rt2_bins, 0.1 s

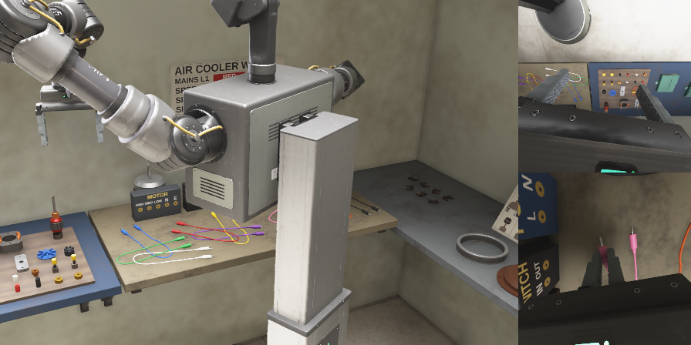R 323 -658 51, -2 -21 -98, -99 10 0, 11. L 359 302 506, 0 0 -100, 64 77 0, 110. Base. Camera -737 1063 969, 55 -74 -39, -80 -60 2

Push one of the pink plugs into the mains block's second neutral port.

0 134 138 136 125 128 152 239 128 128 128 128 128 128 0 128 128 128
